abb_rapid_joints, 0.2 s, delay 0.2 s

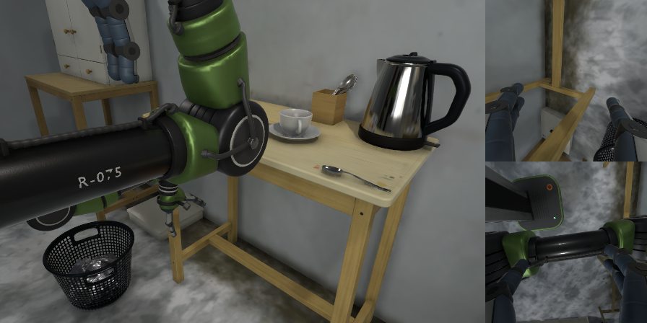R joints 0 78 129 -2 113 0, 264 -214 993, -1 2 -100, 100 -3 -1, 115, tips 0 -67 146, 12 65 147, -12 65 147. L joints 0 35 59 0 -105 -2, 723 217 410, 49 -1 -87, -87 3 -49, 126, tips 0 71 147, 12 -71 148, -12 -71 148. Torso joints 194. Camera 181 -494 1030, 69 59 -42, 65 -76 2
T_ROB_R: MoveAbsJ [-0.2,78.1,129.2,-2.2,112.5,0.2], vmax, fine, tool0;
T_ROB_R: g_MoveTo 115.3;
T_ROB_R: Set_thumb [0.0,-67.0,146.1];
T_ROB_R: Set_index [11.5,65.3,147.2];
T_ROB_R: Set_middle [-11.5,65.3,147.2];
T_ROB_L: MoveAbsJ [-0.3,35.5,59.0,-0.5,-104.8,-1.6], vmax, fine, tool0;
T_ROB_L: g_MoveTo 125.8;
T_ROB_L: Set_thumb [0.0,71.4,146.7];
T_ROB_L: Set_index [11.5,-71.4,147.5];
T_ROB_L: Set_middle [-11.5,-71.4,147.5];
Set_torso [193.7];

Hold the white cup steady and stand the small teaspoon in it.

T_ROB_R: MoveAbsJ [9.9,75.0,128.1,-12.6,111.6,-4.8], vmax, fine, tool0;
T_ROB_R: g_MoveTo 83.2;
T_ROB_R: Set_thumb [0.0,-49.9,145.8];
T_ROB_R: Set_index [11.5,48.3,147.0];
T_ROB_R: Set_middle [-11.5,48.3,147.0];
T_ROB_L: MoveAbsJ [-2.8,24.4,80.4,-3.5,-107.1,-16.7], vmax, fine, tool0;
T_ROB_L: g_MoveTo 111.5;
T_ROB_L: Set_thumb [0.0,70.3,146.9];
T_ROB_L: Set_index [11.5,-70.5,147.5];
T_ROB_L: Set_middle [-11.5,-70.5,147.5];
